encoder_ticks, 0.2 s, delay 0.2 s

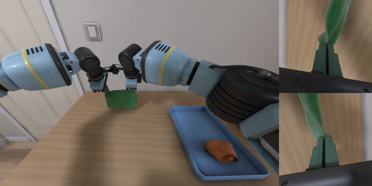R joints 140 -2 -92 55 83 -79 -34, 693 41 923, 44 6 -90, 90 1 44, 2. L joints 143 32 -97 81 85 -75 -39, 691 180 913, 44 -5 -90, -90 -1 -44, 2. Torso joints 256. Base. Head 0 32. Camera 249 0 1178, 85 0 -53, 0 -100 0
3642,2025,1001,2669,2989,1149,1665,2,3671,2410,942,2972,3021,1199,1604,2,256,0,0,2048,2048,2412

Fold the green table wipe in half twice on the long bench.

3641,2073,964,2815,2983,1169,1771,1,3667,2457,918,3087,2991,1218,1679,0,256,0,0,2048,2048,2413
